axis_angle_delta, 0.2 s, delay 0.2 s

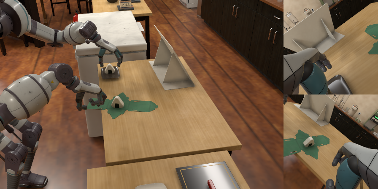R 643 -181 894, 0 0 -100, 86 51 0, 26, tips 24 26 133, 25 91 135, 8 54 93. L 598 358 863, 1 -1 -100, -98 -21 0, 85, tips 21 -6 153, 30 -110 154, 6 -111 154. Base. Camera 1062 -1297 1674, -14 84 -52, 99 15 -3

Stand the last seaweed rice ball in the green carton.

right position: 0.0 0.0 0.0; rotation: -0.98 0.19 -0.11 0.1; gripper: 2.6; thumb: 0.0 0.0 0.0; index: 0.0 0.0 0.0; middle: 0.0 0.0 0.0
left position: -2.6 6.9 -0.1; rotation: 0.12 0.11 0.99 2.3; gripper: 8.5; index: 0.0 0.0 0.0; middle: 0.0 0.0 0.0
base: 0.0 0.0 0.0
